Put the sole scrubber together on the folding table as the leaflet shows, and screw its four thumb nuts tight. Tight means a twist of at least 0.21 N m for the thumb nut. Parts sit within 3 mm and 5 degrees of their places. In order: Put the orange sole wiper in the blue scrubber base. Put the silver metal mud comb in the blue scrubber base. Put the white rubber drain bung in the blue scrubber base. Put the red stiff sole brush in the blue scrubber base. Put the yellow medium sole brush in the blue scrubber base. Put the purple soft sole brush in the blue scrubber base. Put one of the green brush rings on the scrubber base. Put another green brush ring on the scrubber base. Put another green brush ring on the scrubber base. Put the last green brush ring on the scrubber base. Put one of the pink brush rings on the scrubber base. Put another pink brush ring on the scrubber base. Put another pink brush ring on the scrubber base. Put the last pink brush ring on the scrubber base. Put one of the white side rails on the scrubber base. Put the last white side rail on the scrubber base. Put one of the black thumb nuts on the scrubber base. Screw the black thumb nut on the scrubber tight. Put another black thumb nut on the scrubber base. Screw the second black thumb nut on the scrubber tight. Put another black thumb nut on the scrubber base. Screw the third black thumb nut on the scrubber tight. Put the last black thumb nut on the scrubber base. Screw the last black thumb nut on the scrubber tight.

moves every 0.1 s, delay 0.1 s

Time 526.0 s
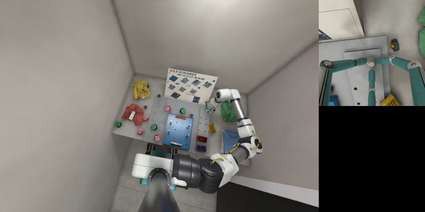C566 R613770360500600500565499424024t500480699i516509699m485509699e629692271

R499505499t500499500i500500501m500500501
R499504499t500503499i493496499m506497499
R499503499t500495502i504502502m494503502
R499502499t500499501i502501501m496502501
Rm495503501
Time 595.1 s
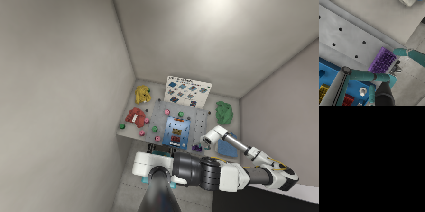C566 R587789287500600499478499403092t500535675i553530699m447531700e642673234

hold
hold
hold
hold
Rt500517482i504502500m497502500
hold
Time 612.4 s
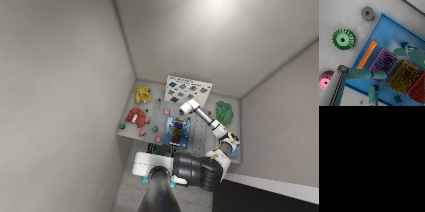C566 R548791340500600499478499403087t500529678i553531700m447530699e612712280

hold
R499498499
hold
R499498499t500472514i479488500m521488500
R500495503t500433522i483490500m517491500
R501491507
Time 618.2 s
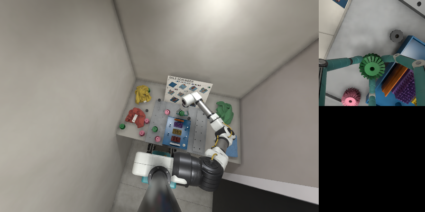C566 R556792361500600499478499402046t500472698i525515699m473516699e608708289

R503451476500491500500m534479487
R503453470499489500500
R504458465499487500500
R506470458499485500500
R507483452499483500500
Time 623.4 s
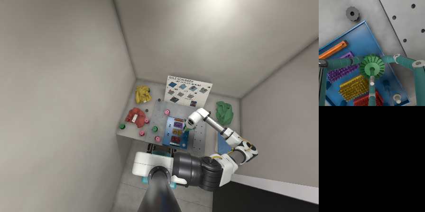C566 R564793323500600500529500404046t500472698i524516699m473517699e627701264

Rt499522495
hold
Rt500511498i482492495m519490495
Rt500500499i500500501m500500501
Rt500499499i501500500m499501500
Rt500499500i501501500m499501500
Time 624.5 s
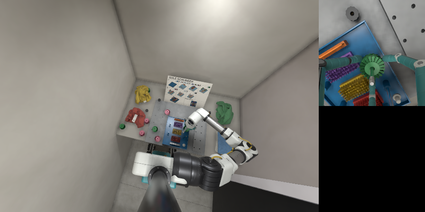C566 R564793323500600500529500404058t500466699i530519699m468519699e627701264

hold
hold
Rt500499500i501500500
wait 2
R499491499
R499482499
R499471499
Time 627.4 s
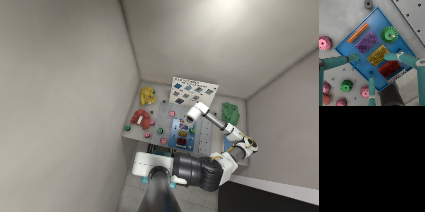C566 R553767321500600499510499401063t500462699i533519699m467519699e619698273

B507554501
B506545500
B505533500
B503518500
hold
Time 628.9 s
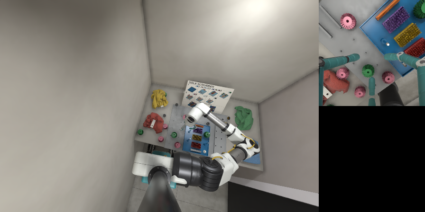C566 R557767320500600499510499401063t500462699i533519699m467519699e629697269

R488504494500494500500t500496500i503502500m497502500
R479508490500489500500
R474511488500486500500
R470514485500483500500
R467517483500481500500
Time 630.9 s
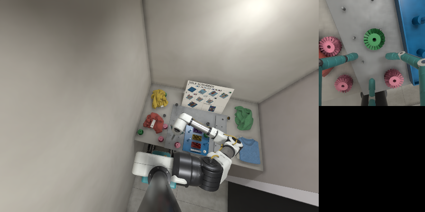C566 R535792310500600499550499414070t500458699i535521699m464521699e615712273

R505501510500506500500
R510503516500510500500
R513504520500513500500
R513504520500514500500
R512504518501513500500
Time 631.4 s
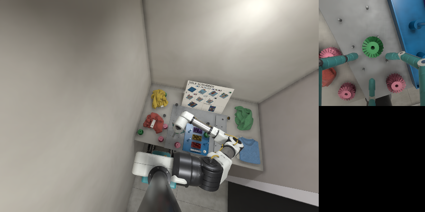C566 R540793316500600499539499408070t500458699i535521699m464521699e616712273

R509503513501510500500
R507502510501507499500
R504501505
R501500502500502500500
R500499500500501500500
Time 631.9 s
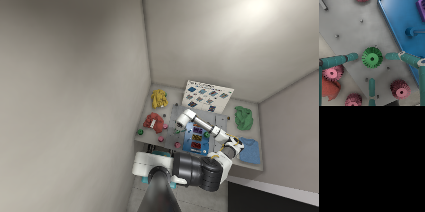C566 R543795319501600499529499404070t500458699i535521699m464521699e616712273

hold
hold
R499499500
hold
hold
R498499500
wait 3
R500504500
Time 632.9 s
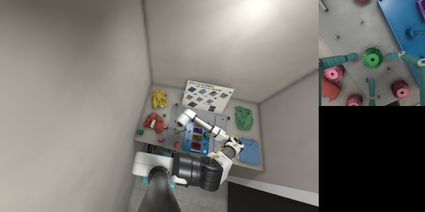C566 R543795320500600499529499404070t500458699i535521699m464521699e616712273

R500509499
R500515499
R500517499
R501518500
R501516500
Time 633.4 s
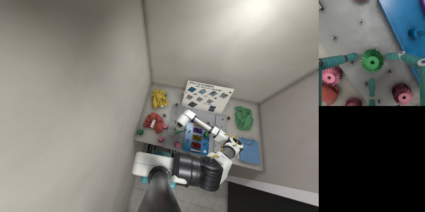C566 R543800320500600499529499404070t500458699i535521699m464521699e616713272

R500513500
R500509499
R500505499
hold
hold
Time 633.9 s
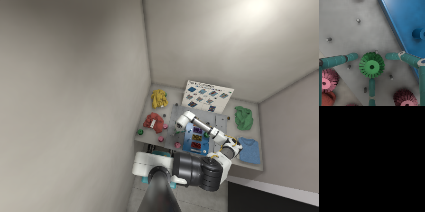C566 R543804320500600499529499404070t500458699i535521699m464521699e615714271

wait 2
Rt500505500i496497500m504497500
Rt500511500i491494500m509494500
Rt500512500i490494500m510494500
Rt500506500i496498500m505497500
Rt500506499i491495498m509495498
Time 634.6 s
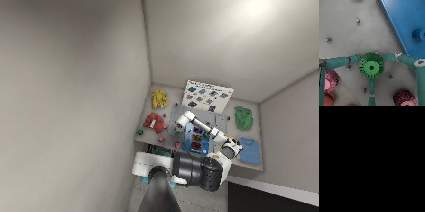C566 R544804320500600499529499404052t500468699i528516699m472516699e615714271

Rt500516495i479488493m521488493
Rt500526492i466480488m533481488
Rt500527491i466480487m533480487
hold
Rt500525492i468479487
Rt500525493
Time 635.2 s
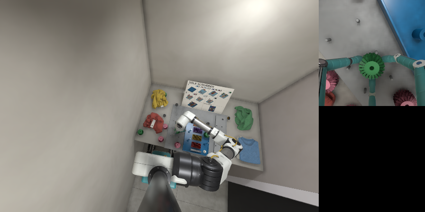C566 R544804320500600499529499404046t500471698i525516699m474516699e615714271

hold
hold
R498491499
R498482499
R498469499
R499460498
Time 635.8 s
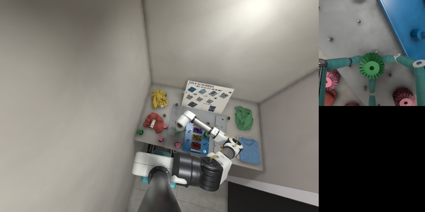C566 R543800320500600500529500404046t500471698i525516699m474516699e616713271

R500451497
R502445495
R506442495
R509443492i469478487m532479487
R515446490
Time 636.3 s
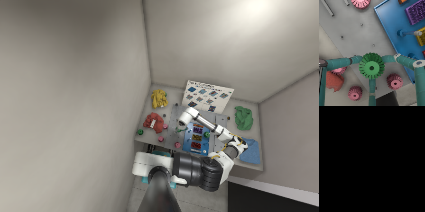C566 R545779318500600500529500404046t500471698i525516699m474516699e621706273

R522452486
R532466481
R541480476
R547492473
R550497472
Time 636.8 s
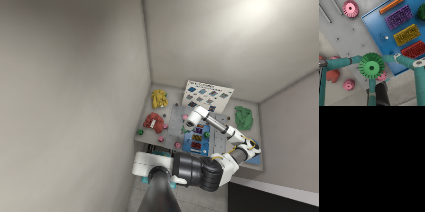C566 R559766311500600500529500404046t500471698i526515699m475516699e632694263

R550499472t500525493i469478487m531478487
R551499472
R550498473
R551497473
R550498473
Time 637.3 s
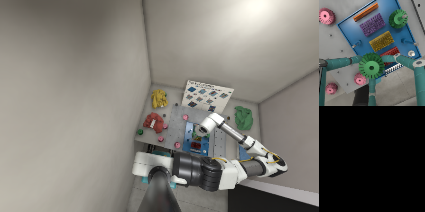C566 R577766301500600500529499404046t500471698i526515699m475515698e641678247

R550500472
R547504474
R543508478
R535511483
R528513487i469477487m530477488
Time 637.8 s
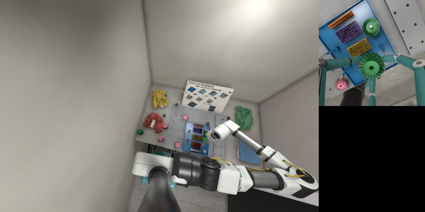C566 R598768291500600499529499404046t500471698i525515699m475515698e644653229

R520511490
R515509492
R508505494
hold
hold
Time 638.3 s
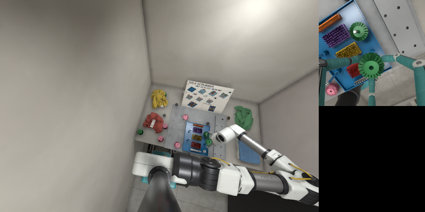C566 R604772288500600499529499404046t500470698i525515699m475515698e644649227

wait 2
R499500499
R499502499
R499504498
R499505498
R499506498
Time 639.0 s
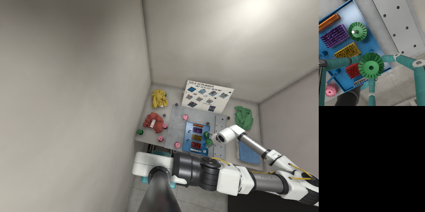C566 R604773288500600499529499404046t500470698i525515699m475515698e644650227

R499506499
R498506499
R498506499
hold
Ri470477487m529477488
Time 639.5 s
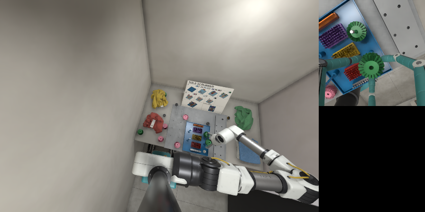C566 R604776288500600499529499404046t500470698i525515699m475515698e644652228

hold
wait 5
R499503498
R499507498
R498513499
R498518499i471477488
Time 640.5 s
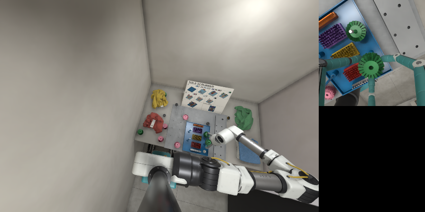C566 R604778287500600499529499404046t500469698i525514698m474514698e644653228

R498522499
R498524499
R499524499
R499522500
R499518500
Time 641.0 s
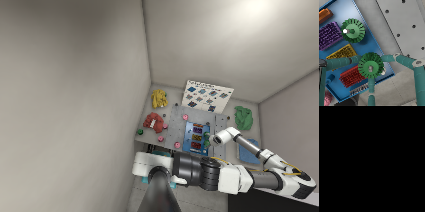C566 R604787287500600499529499404046t500469698i525514698m474514698e644660230

R499514500
R499510499
R498507499
hold
hold
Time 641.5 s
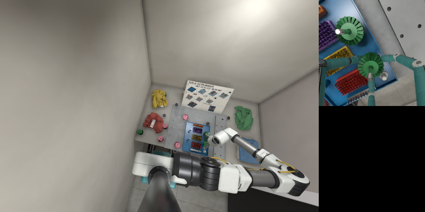C566 R604793288500600499529499404046t500469698i525514698m474514698e644663231

R499499499
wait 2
Rt500514497i485488495m515488495
Rt500499500i500500501m500500501
Ri501500500m499500500
Rt500499500i501501500m499501500
Rt500499500i501501499m499501499
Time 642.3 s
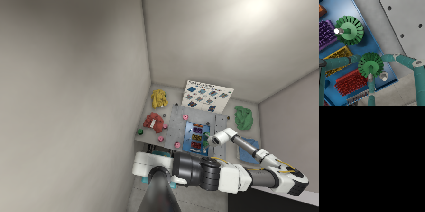C566 R604793287500600499529499404051t500467699i527515699m473515699e644663231

Rt500498500i502501500m498501500
Rt500496500i503501500m497502500
Rt500497500m497501500
Rt500499500i503502500m497502500
Rt500500501
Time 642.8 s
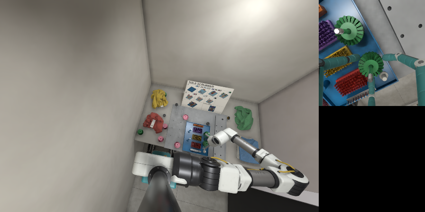C566 R604793287500600499529499404059t500463699i531517699m469517699e644663231

Rt500499501i502502501m498502501
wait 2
R499491499
R499482499
R498469499
R496461500
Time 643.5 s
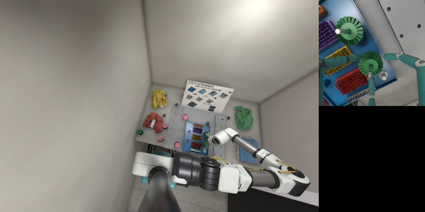C566 R604790287500600499529499404063t500462700i533518700m467519700e644660230

R495452501
R491448503
R478454507
R464465510
R452479513
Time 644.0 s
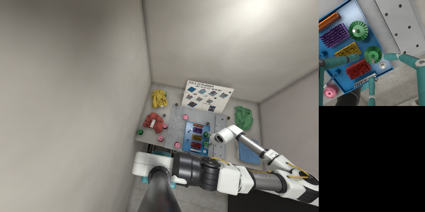C566 R601772289501600500529500404063t500462700i533518700m467519700e644652229

R445488515500500501500
R442494513
R441498512500500502500e494547531
R441500510500500502500
R441501510501500502500
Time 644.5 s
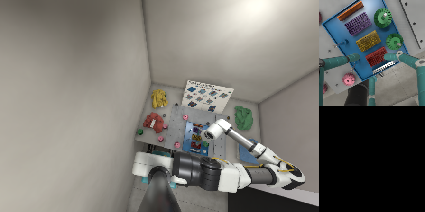C566 R579768295499600500529500404063t500462700i533518700m467519700e642672240

R440502510501500502500
R441503510501500502500
R441502511501500502500
R442501512501500502500e473545541
R441501512500500502500
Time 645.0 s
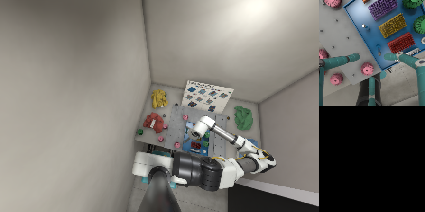C566 R558770299496600501529502404063t500462700i533518700m467519700e636690253

R441501512500500502500
R441501512500500502500
R441501511501500502500
R440501510501500503500
R440500510
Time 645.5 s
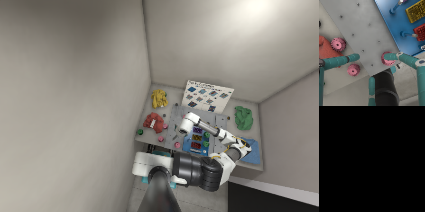C566 R535770304493600501529503404063t500462700i533518700m467519700e621707271

R440501510501500502500
R441502511501500502500
R442504511501500502500
R443504511501500503500
R442504511e455513524
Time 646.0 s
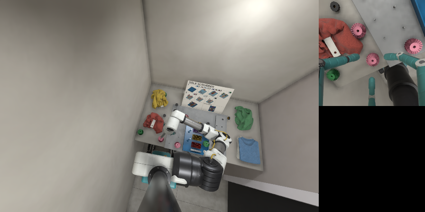C566 R509772309490599502529504404063t500462700i533518700m467519700e597720286

R442503511501500503500e458503531
R441503510
R441503510501500502500
R442508508501500502500
R444514507501500502500
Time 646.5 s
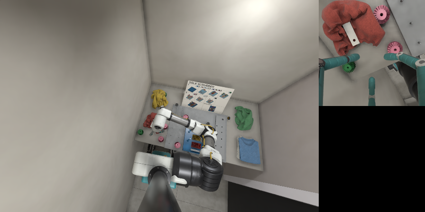C566 R486773313487599502529506404063t500462700i533518700m467519700e578723297

R447524504
R451531504
R456532503
R462530503
R468526502
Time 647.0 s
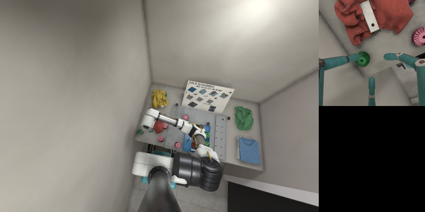C566 R467784316486599502529506404063t500462700i533518700m467519700e561726298

R473522502
R479517502
R485512501
R491507500
hold
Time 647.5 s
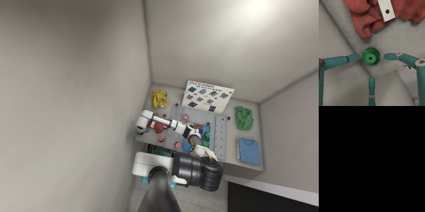C566 R458791317486599503529507404063t500462700i533518700m467519700e555727298

hold
hold
hold
R498505499
R497511500
R496518500
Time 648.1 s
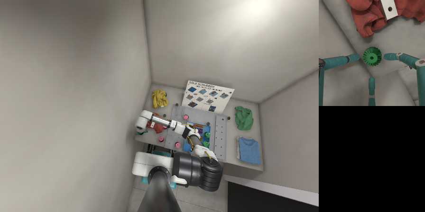C566 R457793317485599503529507404063t500462700i533518700m467519700e554728297

R496522501
R496522501
R497520501
R497515500
R497512500
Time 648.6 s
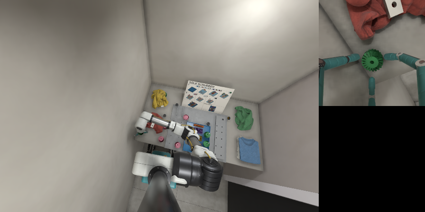C566 R456801318486599503529507404063t500462700i533518700m467519700e553729295

hold
hold
hold
R499500499
hold
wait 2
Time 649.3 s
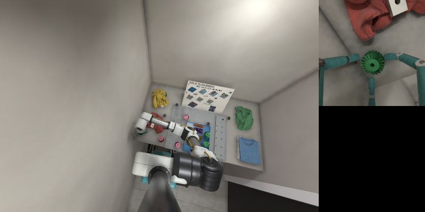C566 R455804318485599503529507404063t500462700i533518700m467519700e552730295

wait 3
R500503499
R500507499
R500508499
R499507499
hold
hold
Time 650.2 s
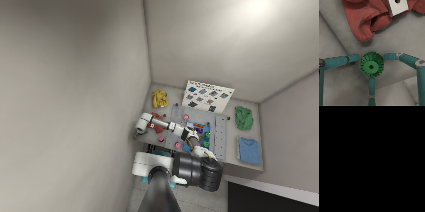C566 R456806318485599503529507404063t500462700i533518700m467519700e552730294

hold
hold
Rt500506500i495497500m505497500
Rt500511500i490495500m510494500
Rt500504499i494497499m506497499
Rt500512497i484491496m516491496
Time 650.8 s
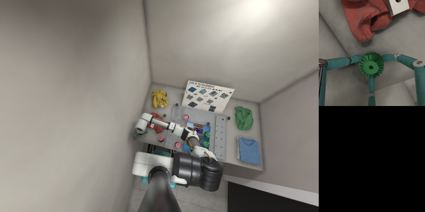C566 R456807318485599503529507404051t500469700i527516700m472516700e552730294

Rt500522493i472484490m528484490
Rt500528492i466480487m534480487
Rt500527492
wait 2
Ri467479487
hold
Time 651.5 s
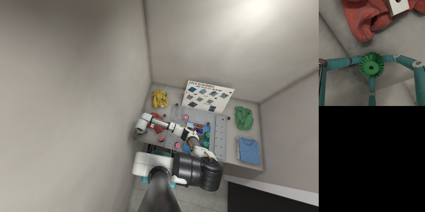C566 R456807318485599503529507404047t500471698i525516699m474516699e552730294

hold
R500491499
R501482498
R503469498t500525493i468478487m532479487
R506461496
R513454495500502499500
R520451494500504499500
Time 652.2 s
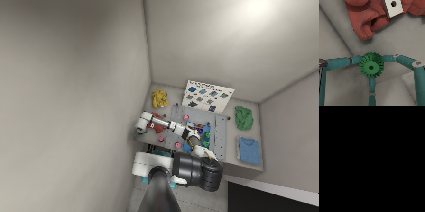C566 R457799317485599503529507404047t500470698i526515699m474516699e554729296

R527451493499506498500e523487513
R534455491499508497500e528483516
R541460491499511497500e535478518
R547467490499513497500e541478515
R553476490498516498500
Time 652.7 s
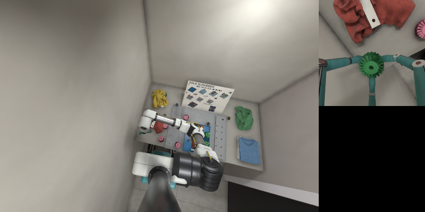C566 R468780314487599504520507402047t500470698i526515699m475516699e564724301

R556485489498518498500
R558490489498520499500
R558493488499521499500
R558494488499521499500i468478486m531478487
R557495487499521499500
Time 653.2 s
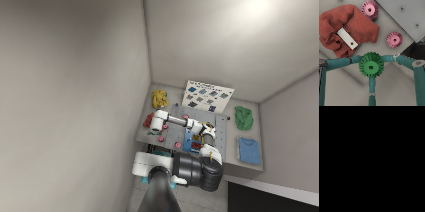C566 R491774310490599505495505400047t500470698i525515699m475516699e584720297

R557494488499521499500
R557494488499521499500
R558494489499521499500
R558495489499520499500
R558495489499520499500i469477487
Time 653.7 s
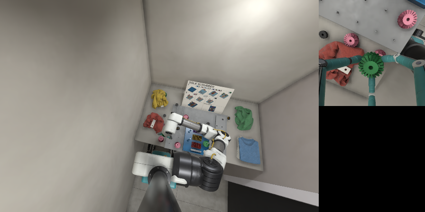C566 R517772305492599507463503407047t500470698i525515699m474515699e609715280

R557495489499520499500
R557494489498521499500e549466458
R557494489499520499500
R558495489499517499500
R557498488499513499500
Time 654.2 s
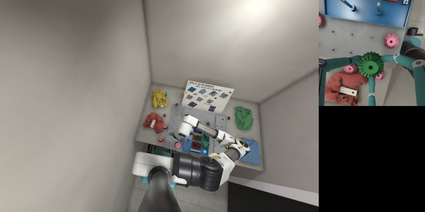C566 R538770301494600507441502419046t500470698i525514699m474515699e624706267

R553501489499508499500
R547504491
R539505492
R532504493i469477487m530478488
R524502493
